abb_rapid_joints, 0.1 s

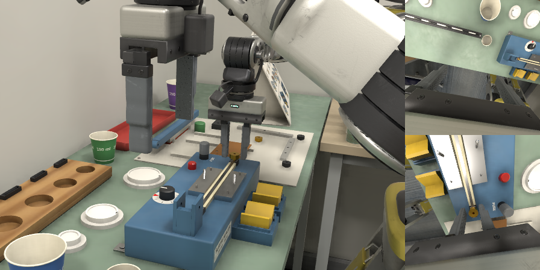R joints 77 32 -85 121 -100 94 -3, 335 -77 910, -1 0 -100, 100 2 -1, 29. L joints 157 86 -127 116 -72 115 -147, 302 394 1112, 0 0 -100, 0 -100 0, 110. Torso joints 407. Base. Camera 122 837 1261, 28 -90 -32, -95 -31 4
T_ROB_R: MoveAbsJ [77.1,32.1,-85.3,120.9,-100.1,93.8,-3.0], vmax, fine, tool0;
T_ROB_R: g_MoveTo 29.3;
T_ROB_L: MoveAbsJ [157.5,85.7,-126.7,116.0,-71.5,115.3,-147.0], vmax, fine, tool0;
T_ROB_L: g_MoveTo 110.0;
Set_torso [407.4];
Set_base [0.0,0.0,0.0];

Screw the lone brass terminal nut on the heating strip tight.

T_ROB_R: MoveAbsJ [77.7,32.1,-86.4,121.2,-100.1,93.1,-20.1], vmax, fine, tool0;
